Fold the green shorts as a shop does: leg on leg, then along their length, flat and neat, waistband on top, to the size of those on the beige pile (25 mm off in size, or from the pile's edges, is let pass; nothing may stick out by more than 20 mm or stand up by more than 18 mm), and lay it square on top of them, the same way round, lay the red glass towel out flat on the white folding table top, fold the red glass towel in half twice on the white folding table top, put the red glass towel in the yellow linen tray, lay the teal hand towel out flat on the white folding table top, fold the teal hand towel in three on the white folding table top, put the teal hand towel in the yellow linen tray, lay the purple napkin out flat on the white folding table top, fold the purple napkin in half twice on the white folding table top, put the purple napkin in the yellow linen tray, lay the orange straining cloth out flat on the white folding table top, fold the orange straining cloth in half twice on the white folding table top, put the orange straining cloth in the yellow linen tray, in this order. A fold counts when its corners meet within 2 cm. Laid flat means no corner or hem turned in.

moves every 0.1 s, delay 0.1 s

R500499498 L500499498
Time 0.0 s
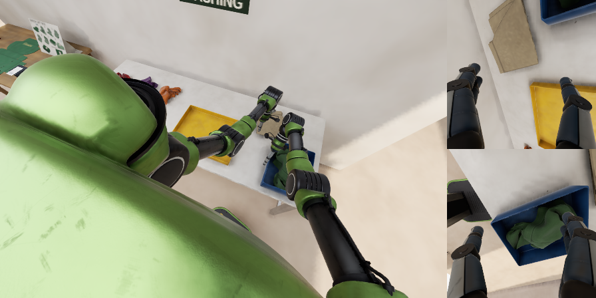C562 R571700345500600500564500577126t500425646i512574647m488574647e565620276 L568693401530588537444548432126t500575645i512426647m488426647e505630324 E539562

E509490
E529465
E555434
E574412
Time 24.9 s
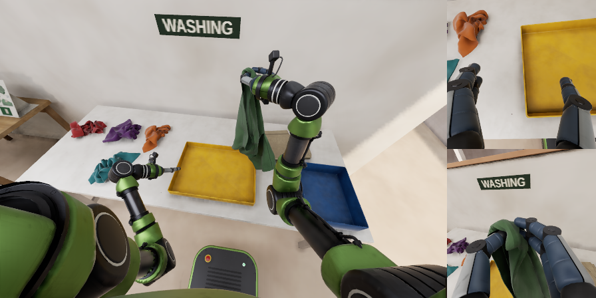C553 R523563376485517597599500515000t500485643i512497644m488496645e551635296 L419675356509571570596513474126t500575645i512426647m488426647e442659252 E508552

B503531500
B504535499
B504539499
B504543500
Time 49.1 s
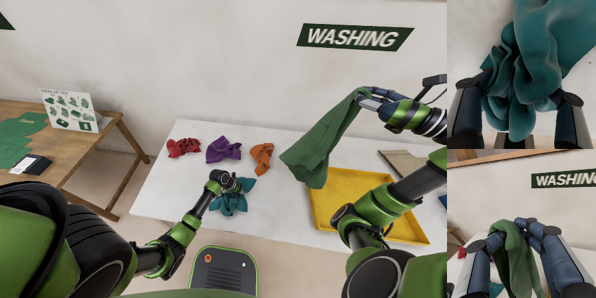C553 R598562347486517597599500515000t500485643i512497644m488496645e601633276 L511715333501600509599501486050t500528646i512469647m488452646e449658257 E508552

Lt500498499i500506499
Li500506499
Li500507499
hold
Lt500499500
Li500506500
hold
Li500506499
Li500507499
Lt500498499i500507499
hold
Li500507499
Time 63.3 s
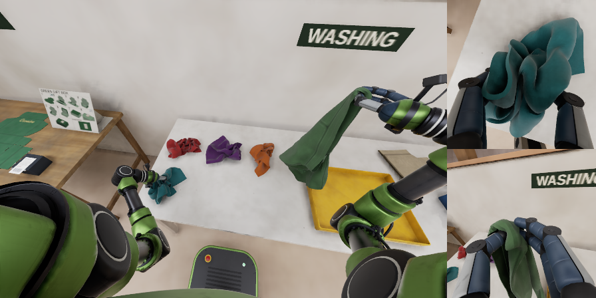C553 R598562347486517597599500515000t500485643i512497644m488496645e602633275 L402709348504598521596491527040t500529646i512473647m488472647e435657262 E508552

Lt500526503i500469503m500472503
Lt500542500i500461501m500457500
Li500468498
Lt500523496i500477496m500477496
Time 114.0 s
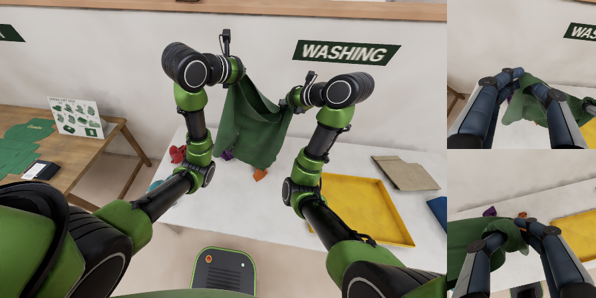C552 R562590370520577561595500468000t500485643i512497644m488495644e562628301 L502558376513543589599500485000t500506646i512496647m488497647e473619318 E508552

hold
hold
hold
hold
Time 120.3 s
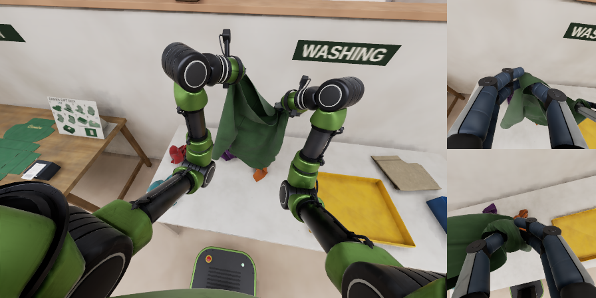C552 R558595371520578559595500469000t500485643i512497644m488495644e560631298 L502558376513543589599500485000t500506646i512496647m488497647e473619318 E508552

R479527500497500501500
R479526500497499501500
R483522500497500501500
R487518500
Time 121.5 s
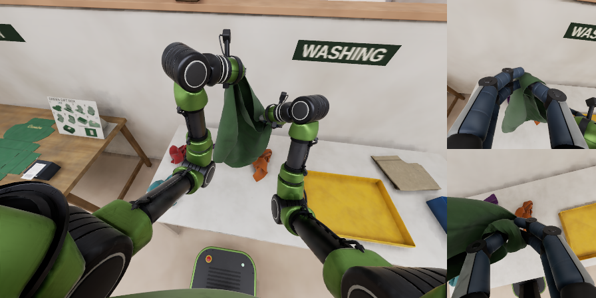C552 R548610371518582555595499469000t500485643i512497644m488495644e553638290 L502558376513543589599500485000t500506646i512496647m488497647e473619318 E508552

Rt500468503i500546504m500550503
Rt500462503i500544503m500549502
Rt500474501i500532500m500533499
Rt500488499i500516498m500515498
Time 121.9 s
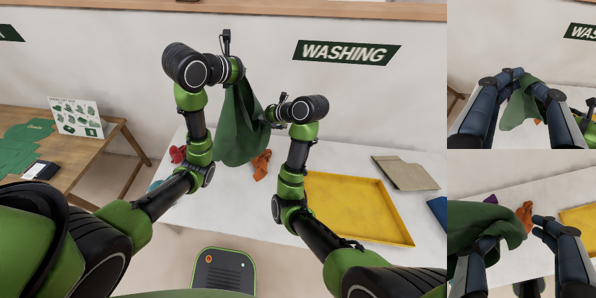C552 R548610371518582555595499469055t500461646i512532648m488533648e553638290 L502558376513543589599500485000t500506646i512496647m488497647e473619318 E508552

Rt500496499
Rt500499500
Rt500501500i500501500
hold
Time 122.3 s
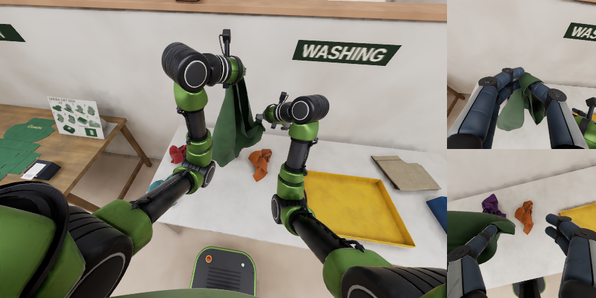C552 R548610371518582555595499469081t500449645i512548646m488548647e553638290 L502558376513543589599500485000t500506646i512496647m488497647e473619318 E508552

hold
hold
hold
hold
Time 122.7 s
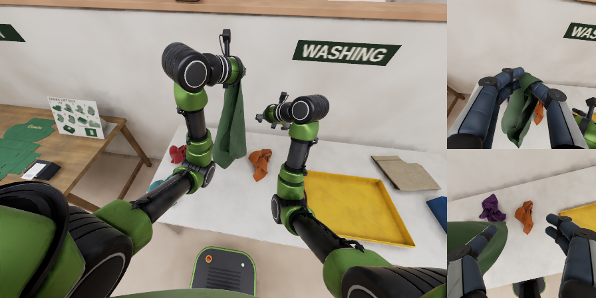C552 R548610371518582555595499469081t500450645i512548647m488548646e553638290 L502558376513543589599500485000t500506646i512496647m488497647e473619318 E508552

hold
hold
hold
hold
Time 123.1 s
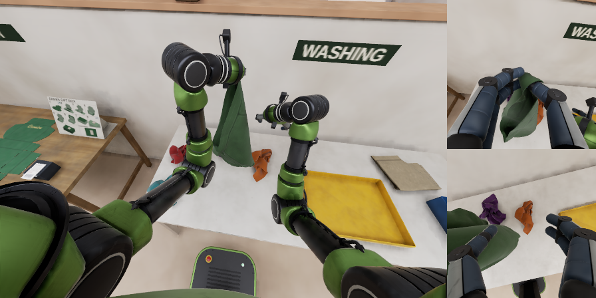C552 R548610371518582555595499469081t500450645i512548647m488548646e553638290 L502558376513543589599500485000t500506646i512496647m488497647e473619318 E508552

hold
hold
hold
hold
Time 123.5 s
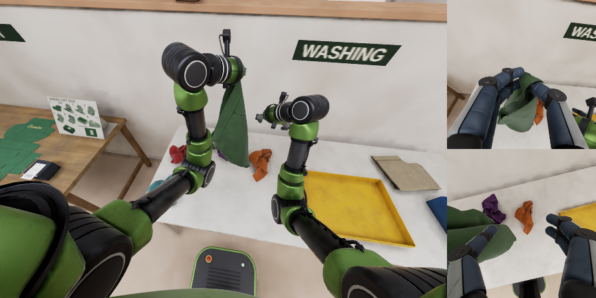C552 R548610371518582555595499469081t500450645i512548647m488548646e553638290 L502558376513543589599500485000t500506646i512496647m488497647e473619318 E508552

hold
hold
hold
hold
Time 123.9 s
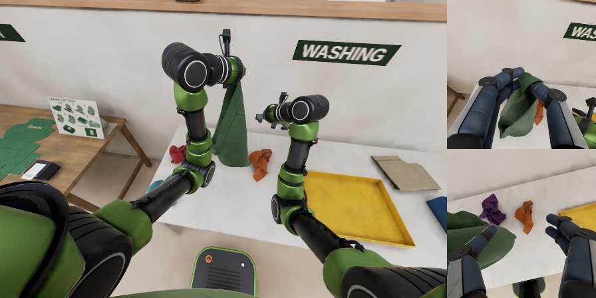C552 R548610371518582555595499469081t500450645i512548647m488548646e553638290 L502558376513543589599500485000t500506646i512496647m488497647e473619318 E508552

hold
hold
hold
hold
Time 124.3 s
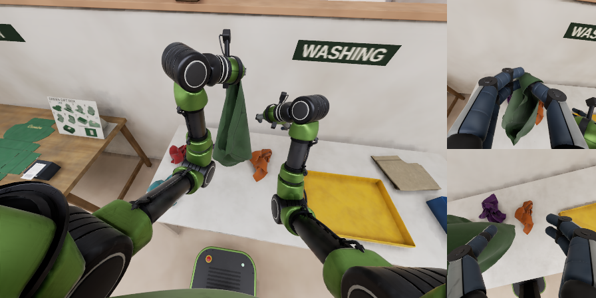C552 R548610371518582555595499469081t500450645i512548647m488548646e553638290 L502558376513543589599500485000t500506646i512496647m488497647e473619318 E508552

hold
hold
hold
hold
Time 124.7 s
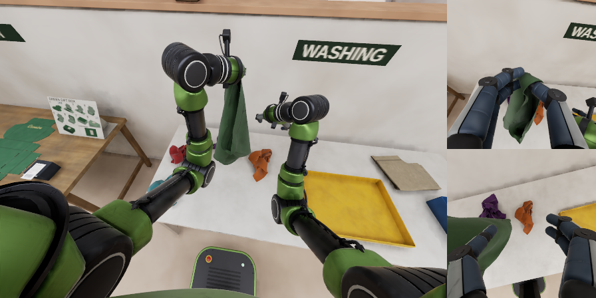C552 R548610371518582555595499469081t500450645i512548647m488548646e553638290 L502558376513543589599500485000t500506646i512496647m488497647e473619318 E508552

hold
hold
hold
hold
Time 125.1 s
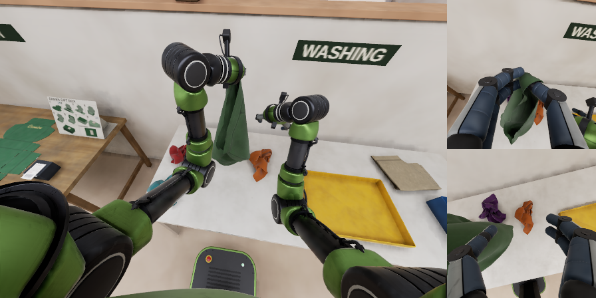C552 R548610371518582555595499469081t500450645i512548647m488548646e553638290 L502558376513543589599500485000t500506646i512496647m488497647e473619318 E508552

hold
hold
hold
hold
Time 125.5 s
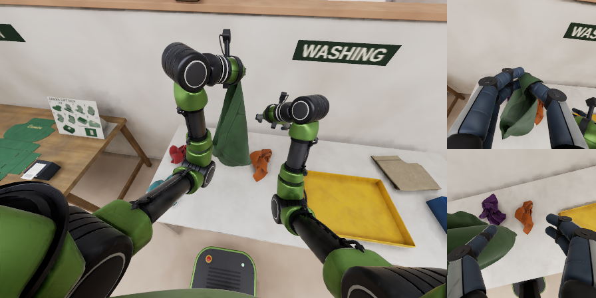C552 R548610371518582555595499469081t500450645i512548647m488548646e553638290 L502558376513543589599500485000t500506646i512496647m488497647e473619318 E508552

hold
hold
hold
hold
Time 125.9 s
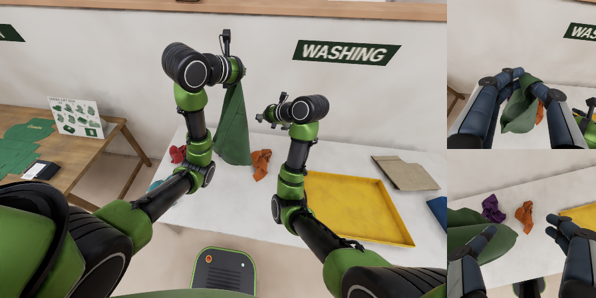C552 R548610371518582555595499469081t500450645i512548647m488548646e553638290 L502558376513543589599500485000t500506646i512496647m488497647e473619318 E508552

hold
hold
hold
hold
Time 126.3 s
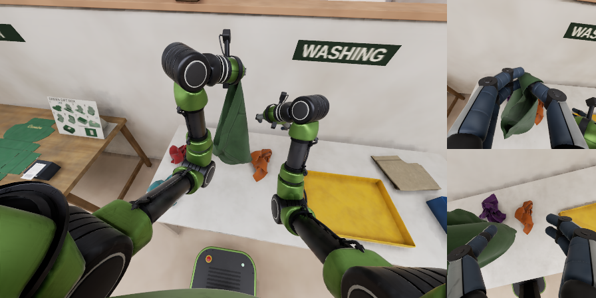C552 R548610371518582555595499469081t500450645i512548647m488548646e553638290 L502558376513543589599500485000t500506646i512496647m488497647e473619318 E508552

hold
R501507500499499500500t500499500i500502500m500502500 L499498498502500500500
R503517503t500496500i500504500m500504500 L499499498503500499500
R506530506497498501500i500504500m500504500 L500499498504500499500
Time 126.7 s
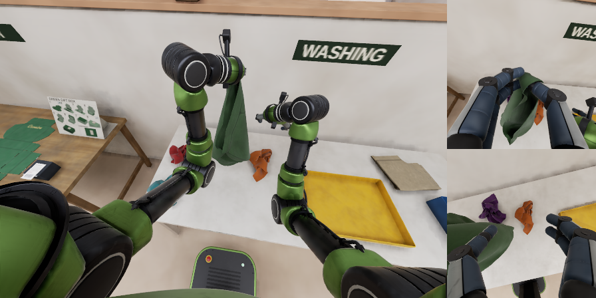C552 R548611372518582555595499469081t500450645i512548647m488548646e553638290 L502558376513542590599500485000t500506646i512496647m488497647e473619318 E508552

R508539508497497501500 L500499498505499499500
R510545509496497501500t500496500i500505500m500505500 L500499498506499499500
R510547510496497501500i500504500m500504500 L499499498507500499500
R510547510496496501500t500494500i500506500m500506500 L499500498506500499500
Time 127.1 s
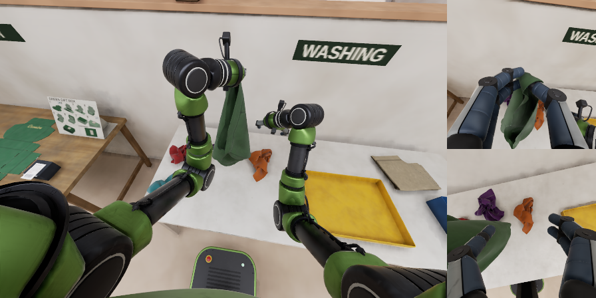C552 R550623375516584552596499472089t500446645i512552647m488552647e555642285 L502558376513537592599500486000t500506646i512496647m488497647e473622316 E508552

R510547510496496501500t500496500i500503500m500503500 L499499498506500499500
R509547509495496501500t500494500i500506500m500506500 L499500498506500499500
R509547509495497501500i500504500m500504500 L499499498507500499500
R509547510496497502500t500494500i500507500m500507500 L499499498507500499500
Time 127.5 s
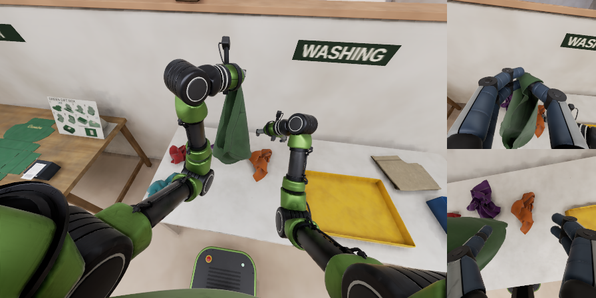C552 R554640379513587548597499477100t500441645i512558647m488558647e557645280 L502558376514530594599500486000t500506646i512496647m488497647e472626313 E508552

R509547511496497502500t500496500i500504500m500504500 L499500498507500499500
R510546511496496501500t500494500i500506500m500506500 L500499498506500499500
R510546511496496501500 L500500498506499499500
R510546510496497501500t500494500i500506500m500506500 L499499499506499499500
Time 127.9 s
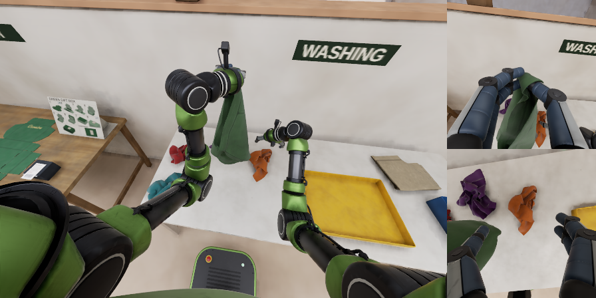C552 R557657383509590543598499481112t500435645i512564647m488564647e558646278 L502558376514523596599500486000t500506646i512496647m488497647e470630310 E508552

R509545509496497501500 L499500499507500499500
R508538508497497501500t500496500i500504500m500504500 L499499498506500499500
R506529506497498501500 L499499498504500499500
R503517503
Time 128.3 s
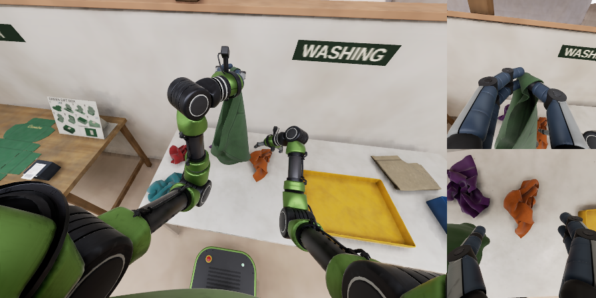C552 R560673386506592538599500485124t500429645i512570647m488570647e560645280 L502558376514516598599500486000t500505646i512496647m488497647e469633306 E508552

hold
hold
L499499498501500500500
hold
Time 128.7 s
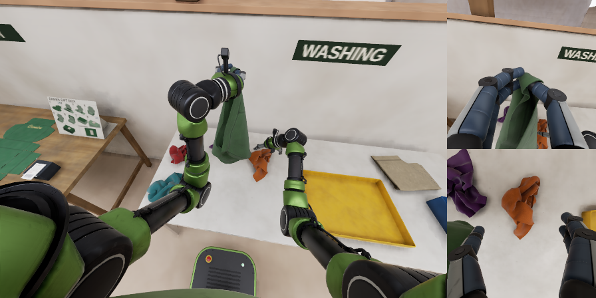C552 R561678387505593537599500485126t500427645i512572647m488571647e560644280 L502558376513514598599500486000t500505645i512496647m488497647e469634305 E508552

hold
hold
hold
R500501499
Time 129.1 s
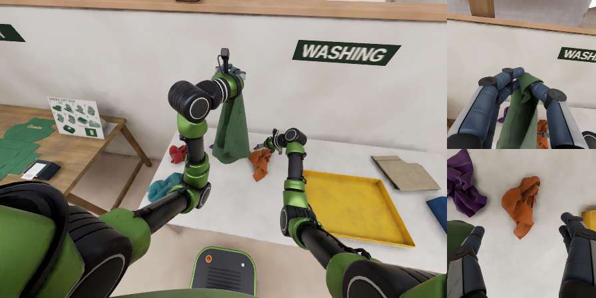C552 R561678387505593537599500485126t500427645i512572647m488571647e561644280 L502558376513514598599500486000t500505645i512496647m488497647e469634305 E508552

R500503499e500503502 L499498498e501500504
R500506499
R499509499e500509502 Le503501510
R499511499e500512502 L500498499e504502512
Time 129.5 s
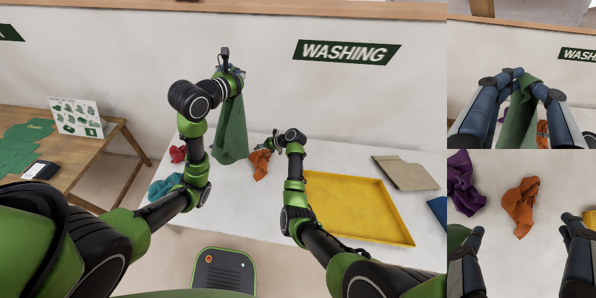C552 R561679387505593537599500485126t500427645i512572647m488571647e561644280 L502558376513514598599500486000t500505645i512496647m488497647e469634306 E508552

R499514498e500516502 Le506503514
R500516499e500518502 Le506502516
R500519499e500519502 Le506502516
R500521499e500521502 Le507502518
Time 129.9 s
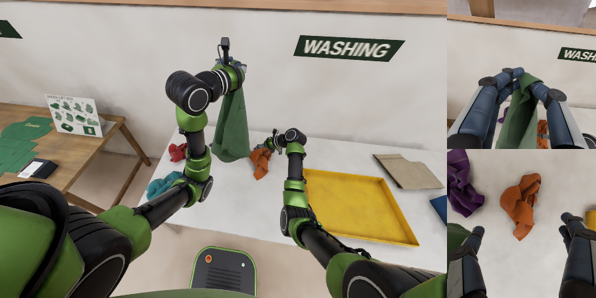C553 R562681388506593537599500485126t500427645i512572647m488571647e561647281 L503555378514514598599500486000t500505645i512496647m488497647e472632311 E508552

R499522499e500523502 L499497498e507502518
R499524499e500524502 Le507502518
R499525499e500524501 Le507501518
R500526499e500525501 Le506501516
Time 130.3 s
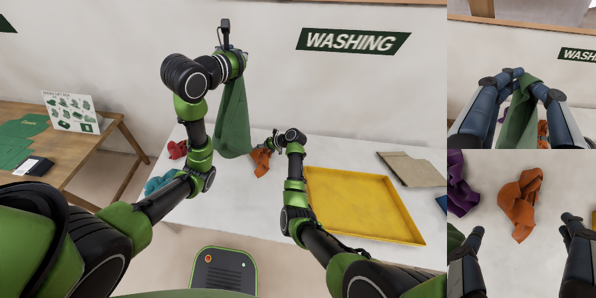C552 R567682390505593537599500485126t500427645i512572647m488571647e566648283 L507547379514514598599500486000t500505646i512496647m488497647e479625319 E508552

R500526498e500525501 Le506501516
R500526498e500525501 Le506501515
R499526499e500525501 L499499498e505501514
R499525499e500525502 Le505501513
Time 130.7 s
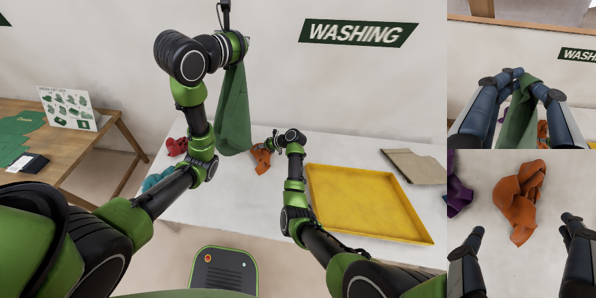C553 R568682388505593537599500485126t500427645i512572647m488571647e567647281 L508537377513514598599500486000t500505646i512496647m488497647e483615322 E508552

R499524499e500525502 Le504501513
R499523499e500525502 Le504501512
R499521499e500524502 Le504501511
R500519499e500522502 Le503501510
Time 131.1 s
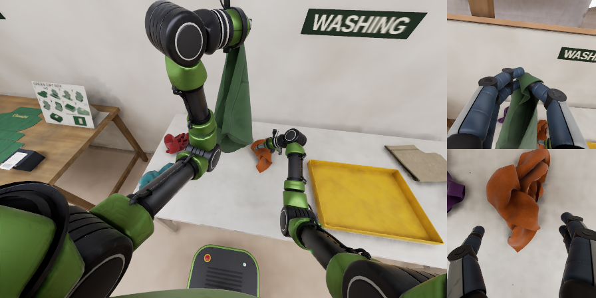C552 R565682388506593537599500485126t500427645i512572647m488571647e564647281 L506529377514514598599500486000t500505646i512496647m488497647e482607328 E508552

R500517499e500519502 L499499498e502501508
R500514499e500515502 Le501501506
R499512499e500512502 Le500502504
R499509499
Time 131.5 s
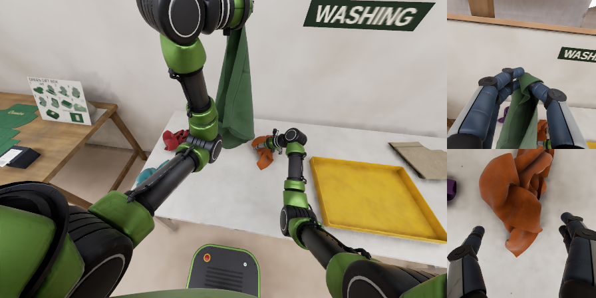C552 R566680388505593537599500485126t500427645i512572647m488571647e565646281 L507520377514514598599500486000t500505646i512496647m488497647e485598330 E508552

R499506499e500506502 Le500502502
hold
hold
hold
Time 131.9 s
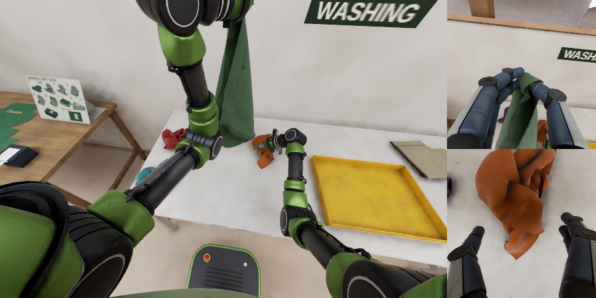C552 R564682388505593537599500486126t500427645i512572647m488571647e564648281 L505520377513514598599500487000t500505646i512496647m488497647e484597331 E508552

hold
hold
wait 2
R500501499
R500503499
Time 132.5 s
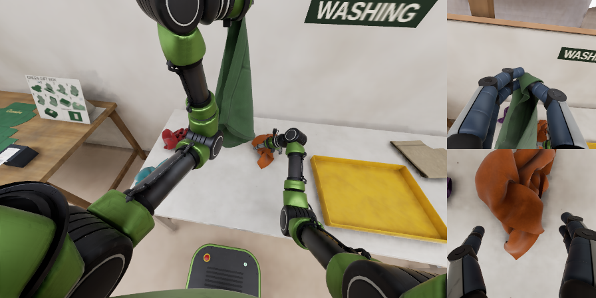C552 R564682388505593537599500486126t500427645i512572647m488571647e564648281 L505519377513514598599500487000t500505646i512496647m488497647e484597331 E508552

R500504499
R499505499
R499506499
R499507499
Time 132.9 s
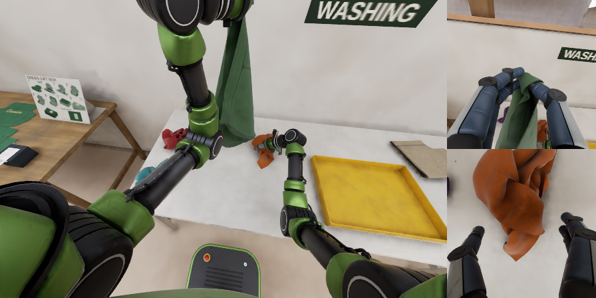C552 R564683388505593537599500486126t500427645i512572647m488571647e564648281 L505519377513514598599500487000t500505646i512496647m488497647e484597331 E508552

R500507499
R500506500
R500506500
R500506500
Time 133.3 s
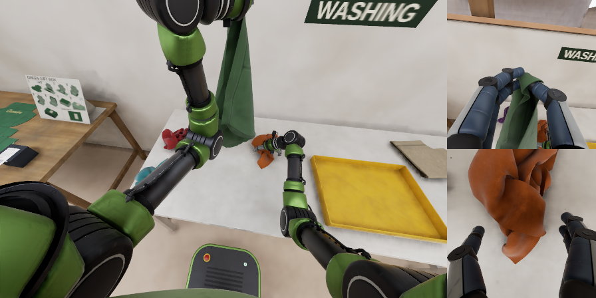C552 R565686388505593537599500486126t500427645i512572647m488571647e564648281 L505519377513514598599500487000t500505646i512496647m488497647e484597331 E508552

R500506499
R500506499
R499506499
R499507499
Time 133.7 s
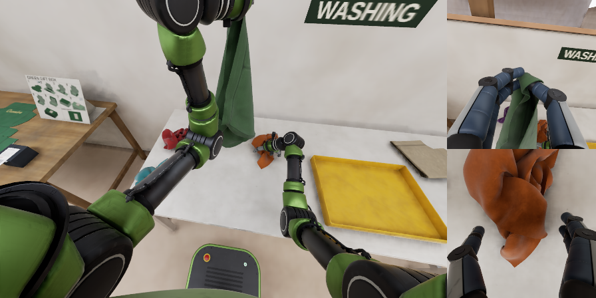C552 R565688389505593537599500486126t500427645i512572647m488571647e564648281 L505519377513514598599500487000t500505646i512496647m488497647e484597331 E508552

R499507499
R500506500
R500506500
R500506500
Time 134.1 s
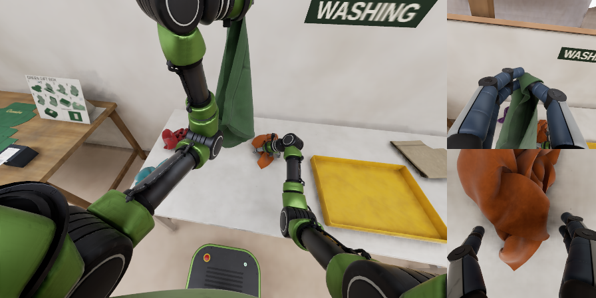C552 R565691389505593537599500486126t500427645i512572647m488571647e564648280 L505519377513514598599500487000t500505646i512496647m488497647e484597331 E508552

R499506499
R499506499
R499506499
R500506499
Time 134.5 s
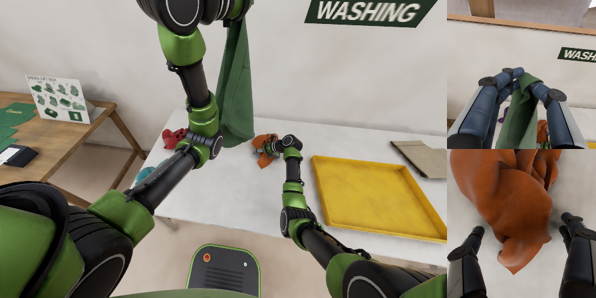C552 R565694389505593537599500486126t500427645i512572647m488571647e564648280 L505519377513514598599500487000t500505646i512496647m488497647e484597331 E508552

R500506499
R500506499
R499499499
hold
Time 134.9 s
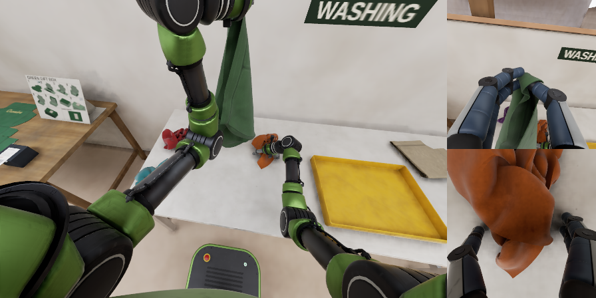C552 R565695389506593537599499486126t500427645i512572647m488572646e564648280 L505519377513514598599500487000t500505646i512496647m488497647e484597331 E508552

R500498499
hold
hold
hold
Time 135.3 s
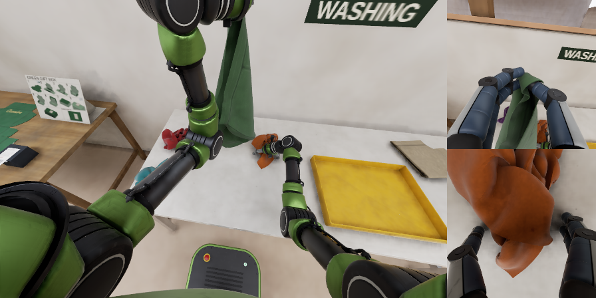C552 R565695389505593537599500486126t500427645i512572647m488572647e564648280 L505519377513514598599500487000t500505646i512496647m488497647e484597331 E508552

L499499498
hold
hold
hold
hold
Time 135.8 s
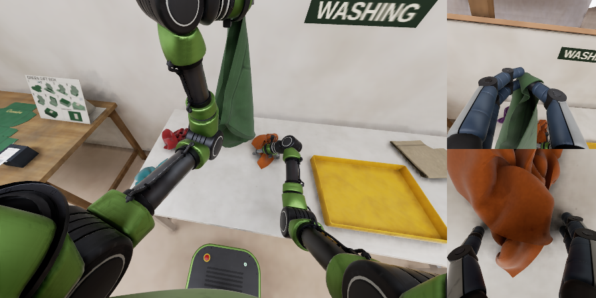C552 R565695389505593537599500486126t500427645i512572647m488572647e564648280 L505519377513514598599500487000t500505646i512496647m488497647e484597331 E508552

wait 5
Rt500502500i500499500m500498500
Rt500506500i500496500m500495500
Rm500495500
Rt500505500i500496500m500495500
Rt500501501i500500499m500499501
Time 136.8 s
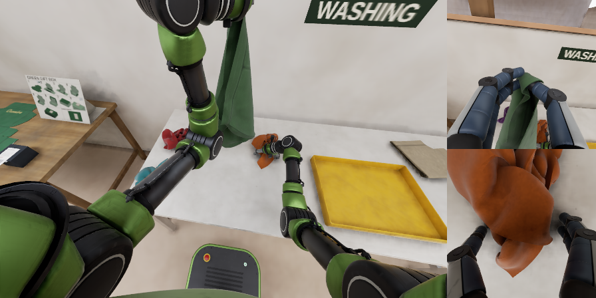C552 R565695389505593537599500486117t500433645i512567647m488568646e564648280 L505519377513514598599500487000t500505646i512496647m488497647e484597331 E508552

Rt500510502i500493501m500492502
Rt500519503i500487503m500485503
R500499499t500528502i500479504m500477503
R499498499t500534498i500473502m500470502
R499499499t500529495i500476499m500471500
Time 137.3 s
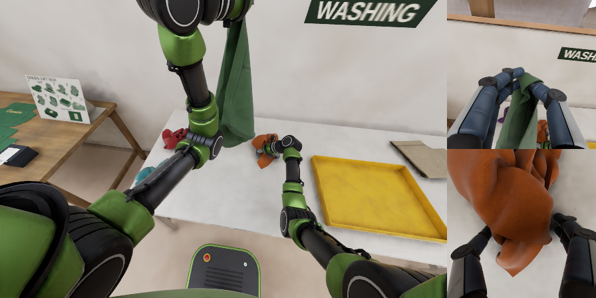C552 R565694389506593537599499486091t500450648i512556649m488560648e564648281 L505519377513514598599500487000t500505646i512496647m488497647e484597331 E508552

Rt500488497i500503496m500497497
Rt500488499i500501497m500497497
Rt500484500i500506498m500504497
R500499499m500501498
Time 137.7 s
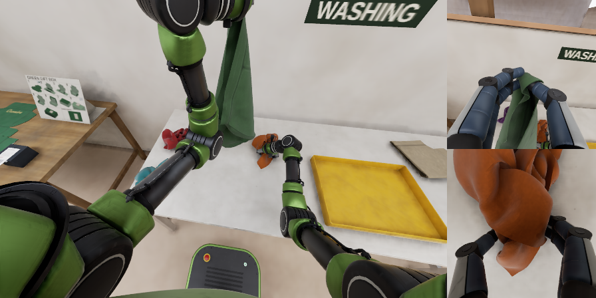C552 R565694389506593537599500486066t500460646i512543648m488543647e564648281 L505519377513514598599500487000t500506646i512496647m488497647e484597331 E508552

R500498499
Rm500501501
Rm500500501
hold
hold
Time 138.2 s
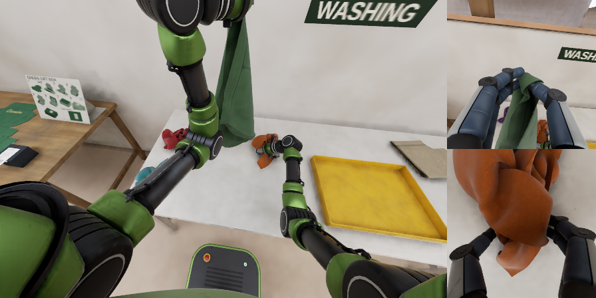C552 R565694389505593537599500486070t500456645i512543647m488543646e564648280 L505519377513514598599500487000t500506646i512496647m488497647e484597331 E508552

hold
Rt500504500i500496500m500496500
Rt500505500i500495500m500495500
Rt500505500m500495500
Rt500505500i500495500m500495500
Rt500505500i500495500m500495500
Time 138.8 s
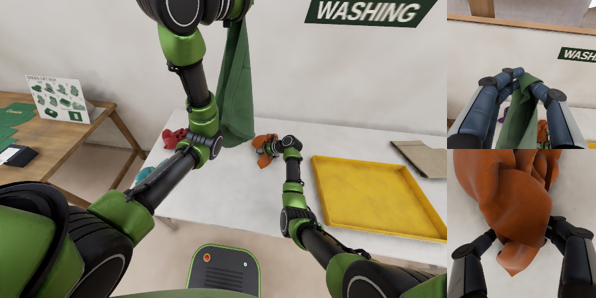C552 R565694389505593537599500486061t500460645i512539647m488539646e564648280 L505519377513514598599500487000t500506646i512496647m488497647e484597331 E508552

Rt500505500i500495500m500495500
Rt500505500i500495500m500495500
Rt500505500i500495500m500495500
Rt500505500i500495500m500495500
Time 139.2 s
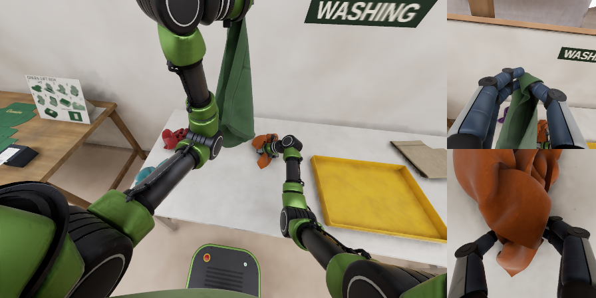C552 R565694389505593537599500486051t500466645i512533647m488534646e564648280 L505519377513514598599500487000t500506646i512496647m488497647e484597331 E508552

Rt500505500i500495500m500495500
Rt500505500i500494500m500495500
Rt500505500i500494500m500495500
Rt500505500i500494500m500495500
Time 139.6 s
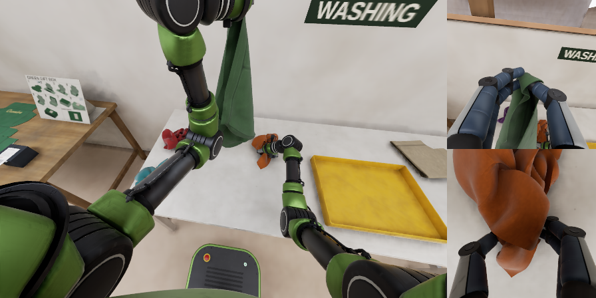C552 R565694389505593537599500486039t500472645i512528647m488528646e564648280 L505519377513514598599500487000t500506646i512496647m488497647e484597331 E508552

Rt500505500i500494500m500495500
Rt500505500i500494500m500496500
Rt500505500i500494500m500496500
Rt500505500i500494500m500496500
